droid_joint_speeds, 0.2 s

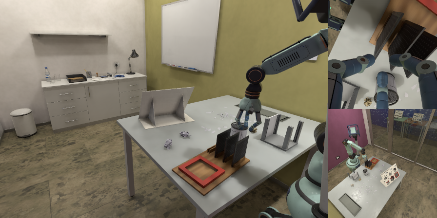R joints -22 -16 130 -6 55 21, 257 96 207, 1 -1 -100, 100 7 1, 26, tips 0 -22 146, 18 11 146, -18 10 146. Torso joints 155. Base. Camera -164 864 594, 77 -53 -36, -56 -83 1

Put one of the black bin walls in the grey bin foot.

[-0.27, 0.23, 0.12, -0.09, -0.30, 0.33, 0.81, 0.000, 0.000, 0.000, 0.000, 0.000, 0.000, 0.000, 0.000, 0.000, 0.000, 0.000, 0.000, 0.00]
